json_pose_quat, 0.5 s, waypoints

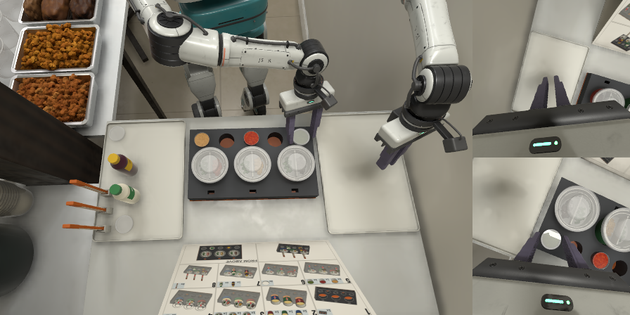R 535 95 75, 34 -1 -94, -2 -100 0, 60. L 694 240 167, 26 4 -97, 15 -99 0, 16. Camera 762 -165 807, -29 7 -96, 30 95 -2
{"right": {"position": [0.535, 0.095, 0.075], "rotation": [0.001, 0.985, -0.010, 0.175], "gripper": 0.060}, "left": {"position": [0.694, 0.240, 0.167], "rotation": [0.010, -0.988, -0.076, -0.131], "gripper": 0.016}}

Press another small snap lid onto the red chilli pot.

{"right": {"position": [0.528, 0.075, 0.106], "rotation": [0.001, 0.985, -0.010, 0.174]}, "left": {"position": [0.693, 0.240, 0.168]}}
